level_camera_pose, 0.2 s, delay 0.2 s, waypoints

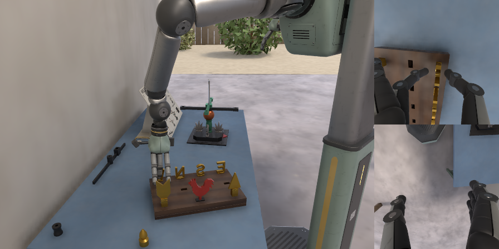R 487 175 1610, 0 100 0, -99 0 16, 126, tips 0 -75 145, 23 74 147, 0 74 147, -23 74 147. L -118 535 903, -7 99 -8, -21 7 98, 32, tips 0 25 145, 23 -103 129, 0 -24 147, -23 -103 129. Base. Camera 609, -1 36 93, 100 2 0
R622544652500600500401500516126t500500500i500500500m500500500r500500500 L470634476493599492479507598032t500500500i500500500m500500500r500500500 B500500500

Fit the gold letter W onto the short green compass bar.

L471634476493599492479506598032i500501500
